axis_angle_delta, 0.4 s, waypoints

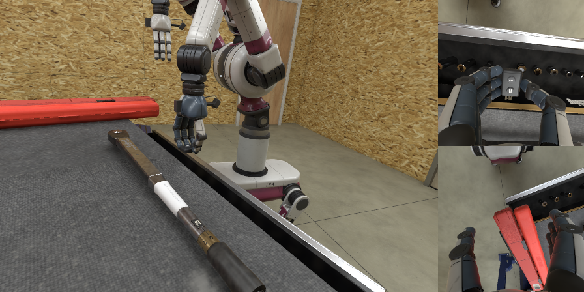R 514 35 426, 0 0 -100, 0 100 0, 126, tips 0 -75 145, 23 74 147, 0 74 147, -23 74 147. L 472 456 197, 0 1 -100, -31 95 1, 31, tips 0 25 145, 23 -24 146, 0 -24 146, -23 -24 146. Camera 625 1115 447, -32 -88 -34, -95 31 8

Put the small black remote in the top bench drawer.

right position: -0.1 0.0 0.0
left position: 0.2 -0.6 -12.3; rotation: -0.10 -0.19 -0.98 2.4; gripper: 1.7; thumb: 0.0 -1.2 -0.4; index: 0.0 0.8 -0.2; middle: 0.0 0.6 -0.2; ring: 0.0 0.8 -0.2
